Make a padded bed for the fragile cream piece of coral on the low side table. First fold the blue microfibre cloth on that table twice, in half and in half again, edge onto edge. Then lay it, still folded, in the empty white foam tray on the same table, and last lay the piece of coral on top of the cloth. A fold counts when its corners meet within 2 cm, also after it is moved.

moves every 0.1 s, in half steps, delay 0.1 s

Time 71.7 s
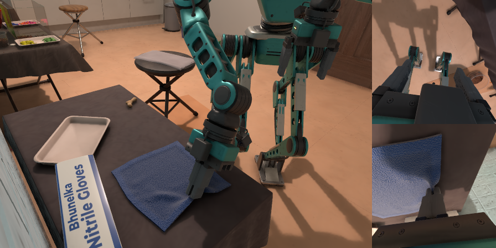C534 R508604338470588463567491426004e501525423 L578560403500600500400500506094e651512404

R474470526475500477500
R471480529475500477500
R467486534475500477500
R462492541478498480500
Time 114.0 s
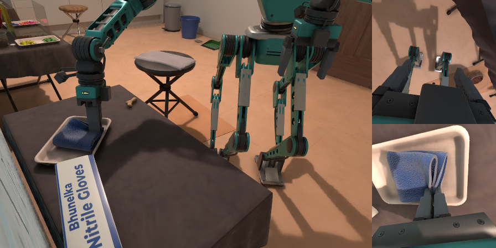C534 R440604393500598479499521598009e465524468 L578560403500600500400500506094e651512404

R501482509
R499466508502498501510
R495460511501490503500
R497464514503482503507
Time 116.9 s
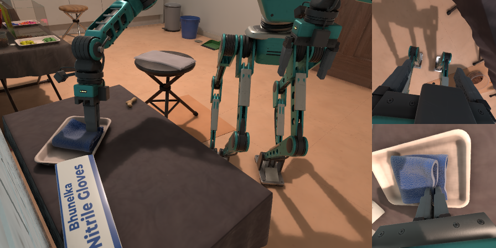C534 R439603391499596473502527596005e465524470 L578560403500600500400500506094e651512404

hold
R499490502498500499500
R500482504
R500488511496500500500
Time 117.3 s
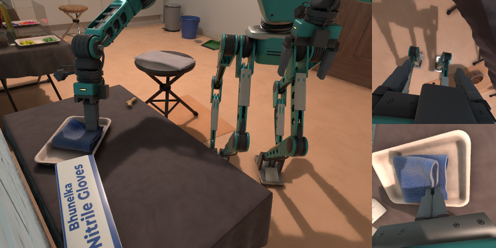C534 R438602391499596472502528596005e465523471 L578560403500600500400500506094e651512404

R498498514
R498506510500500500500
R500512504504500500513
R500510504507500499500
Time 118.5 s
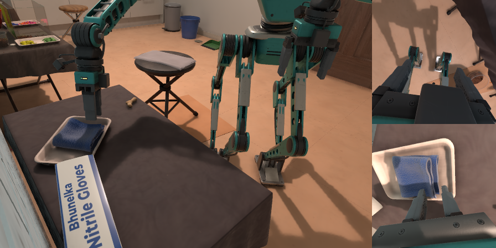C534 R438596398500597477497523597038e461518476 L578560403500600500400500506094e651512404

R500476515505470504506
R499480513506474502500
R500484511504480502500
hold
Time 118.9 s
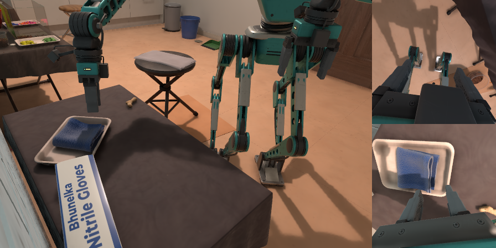C534 R439591401502598480477519595048e458512478 L578560403500600500400500506094e651512404

hold
R500500500500500500500
hold
R501500503502498501500
R507500514502492501500
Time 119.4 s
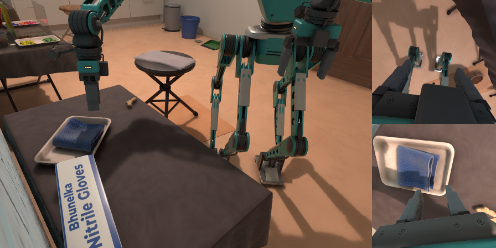C534 R439590401502598481474519595048e458511478 L578560403500600500400500506094e651512404

R513498527503484503500
R516496541503474503500
R520496551505468504500
R524500557505466504500
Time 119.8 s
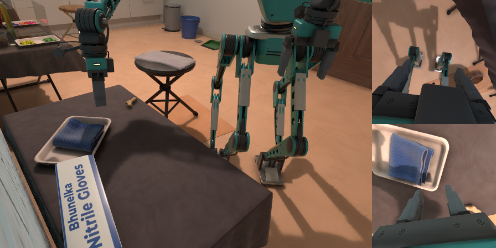C534 R441590409502599483460516590048e456506482 L578560403500600500400500506094e651512404

R525504560507466505500
R526506558507466505500
R526510554505466504500
R522512552505468504500
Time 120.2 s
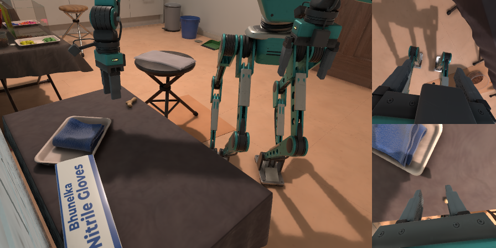C534 R447591421502599488437510577048e452488482 L578560403500600500400500506094e651512404

R522514552507468505500
R522516552507466505500
R523520555506466502500
R523520555506466502500e502484484
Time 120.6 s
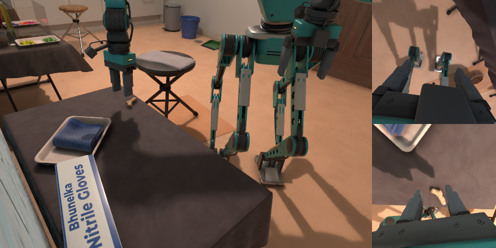C534 R452594431501600492421505561048e453478477 L578560403500600500400500506094e651512404

R522518552505468504500
R518514542505474504500
R512510529503482503500
R507506516502490501500
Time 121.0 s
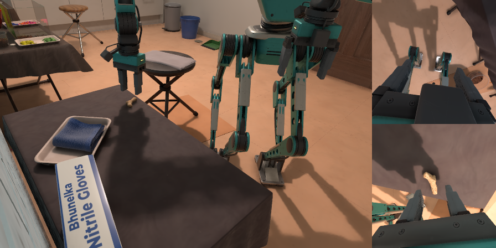C534 R457598443499600496408501540048e453475474 L578560403500600500400500506094e651512404

hold
R500500500
hold
R500502500499500502497
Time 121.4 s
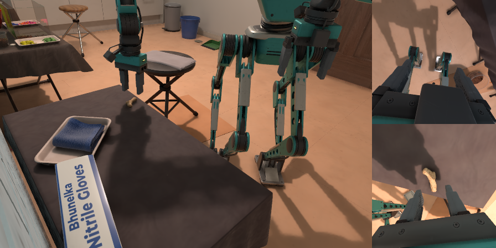C534 R457598444499600497407501537048e453475474 L578560403500600500400500506094e651512404

R500516496499504502497
R500530494500506500500
R500534496
R499530497500502500500
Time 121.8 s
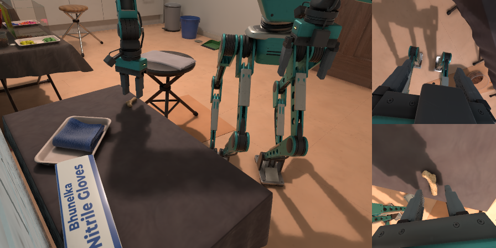C534 R457603443499600497408500539045e452481478 L578560403500600500400500506094e651512404

R499526497500502500500
R498524499
R500514500
hold
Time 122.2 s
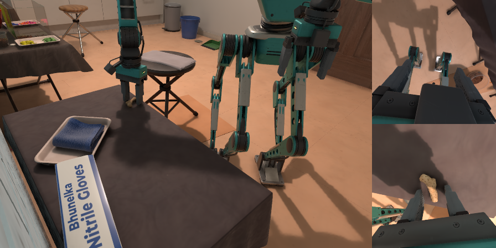C534 R457608443499600497408500540045e453492485 L578560403500600500400500506094e651512404

hold
R500500500500500500497
hold
hold
R500500500500500500497
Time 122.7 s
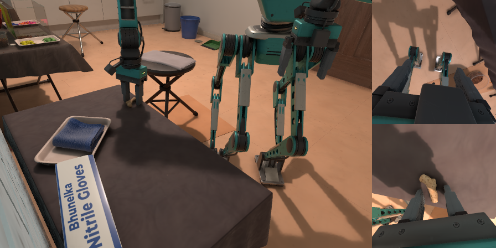C534 R457608443499600497408500540042e453492486 L578560403500600500400500506094e651512404

hold
R500500500500500500497
hold
R500500500500500500497
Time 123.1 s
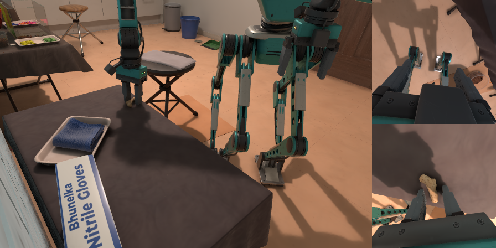C534 R457608443499600497408500540036e453492486 L578560403500600500400500506094e651512404

hold
R500500500500500500497
hold
R500500500500500500497
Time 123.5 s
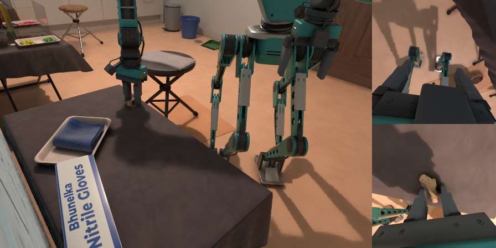C534 R457608443499600497408500540030e453492486 L578560403500600500400500506094e651512404

hold
R500500500500500500497
hold
R500500500500500500497
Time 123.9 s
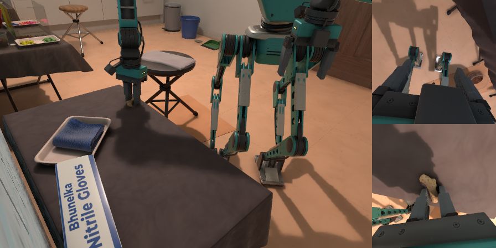C534 R457608443499600497408500540024e453492486 L578560403500600500400500506094e651512404

hold
R500500500500500500497
hold
R500500500500500500497
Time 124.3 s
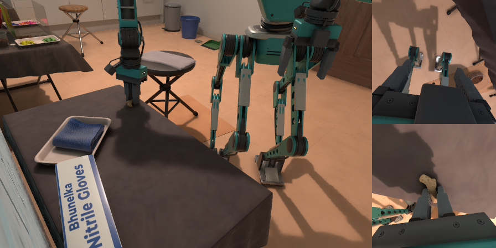C534 R457608443499600497408500540018e453492486 L578560403500600500400500506094e651512404

hold
R500500500500500500497
hold
R500500500500500500497
hold
R500500500500500500497
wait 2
R498476495
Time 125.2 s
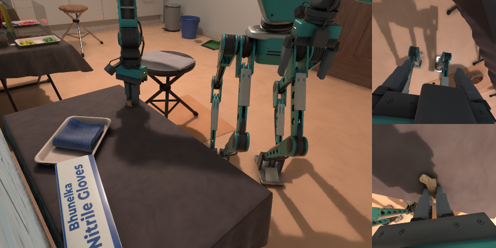C534 R457608443499600497408500540014e453492486 L578560403500600500400500506094e651512404

R496450490
R490436477
R485436462
R475452438e503474482
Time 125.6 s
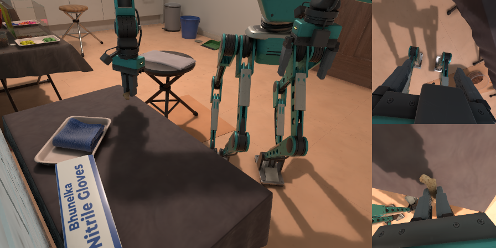C534 R455597439499600497408500540014e452479477 L578560403500600500400500506094e651512404

R468472420e494548532
R468488429e497616576
R473492444e510632571
R476496453e518612529
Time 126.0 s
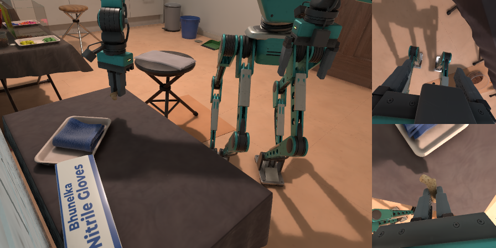C534 R450592425499600497408501540014e452488482 L578560403500600500400500506094e651512404

R477498445e522594494
R470498430e530596465
R465498417e534586438
R466500415e532562420
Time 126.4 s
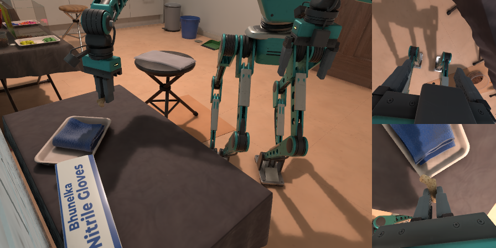C534 R444591413499600497408501540014e458511483 L578560403500600500400500506094e651512404

R468504420
R470512430
R471518439
R475520449
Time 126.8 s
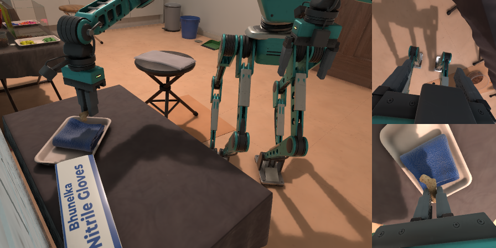C534 R436593394500600497408501540014e465521464 L578560403500600500400500506094e651512404

R482520460
R488512478
hold
R497500501499500502500
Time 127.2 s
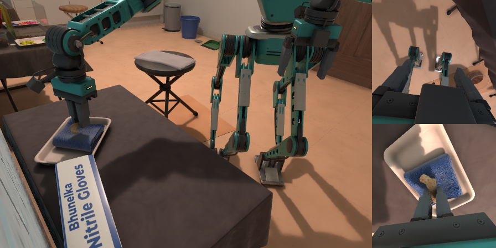C534 R433596387499600497408501540014e471522450 L578560403500600500400500506094e651512404

hold
R497502501
R498512499
R499524497
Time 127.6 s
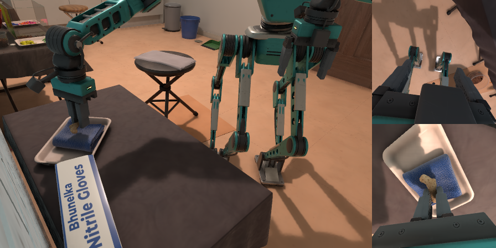C534 R433597387499600497408500540014e471522450 L578560403500600500400500506094e651512404

R499528497
R498524499500500500524
R498516499
hold
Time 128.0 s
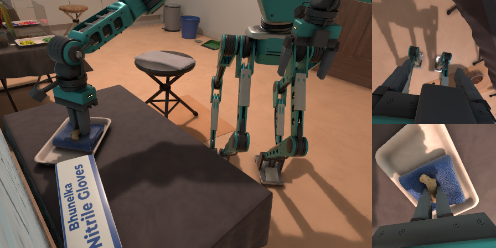C534 R433602387499600497408501540019e473522446 L578560403500600500400500506094e651512404

hold
hold
hold
hold
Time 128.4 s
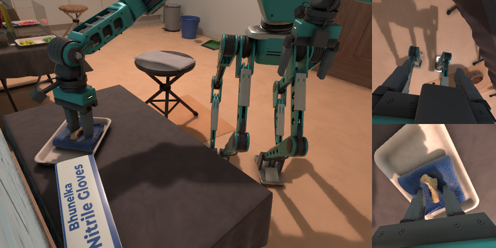C534 R433602387499600497408500540038e474522445 L578560403500600500400500506094e651512404

hold
R500478500
R502456501
R507444509
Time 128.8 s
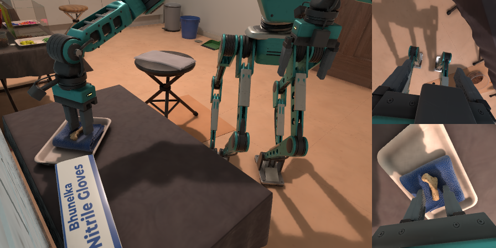C534 R433599387499600497408500540038e473522446 L578560403500600500400500506094e651512404

R515442517
R532442532500500500500
R549444548e461484590
R558444558
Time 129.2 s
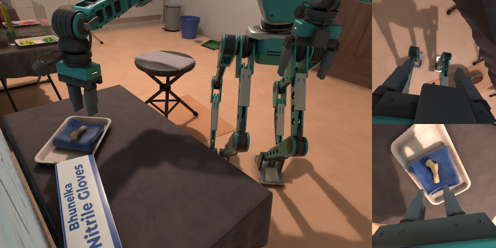C534 R438586392498600497408500540038e465520460 L578560403500600500400500506094e651512404

R559446556
R548458546
R535472531
R517486516
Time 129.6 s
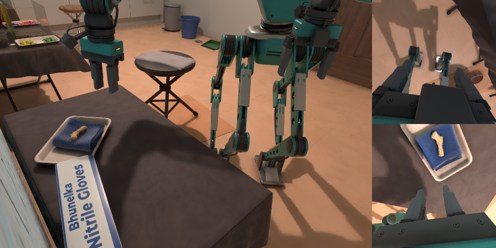C534 R449576403498600497408499540038e458511477 L578560403500600500400500506094e651512404

hold
R500500500
hold
hold
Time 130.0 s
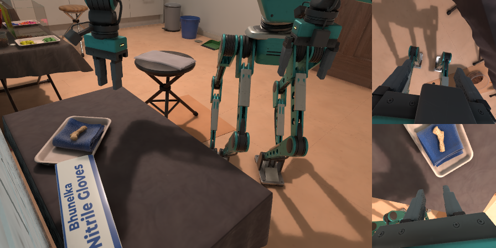C534 R451575404498600497408500540038e457509479 L578560403500600500400500506094e651512404

hold
hold
hold
hold
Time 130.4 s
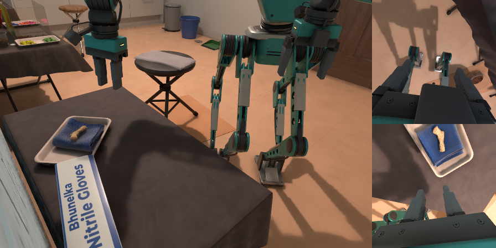C534 R451575404499600497408500540038e457509479 L578560403500600500400500506094e651512404

hold
hold
hold
hold
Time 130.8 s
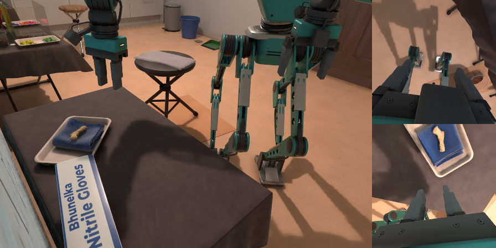C534 R451575404499600497408500540038e457509479 L578560403500600500400500506094e651512404

done
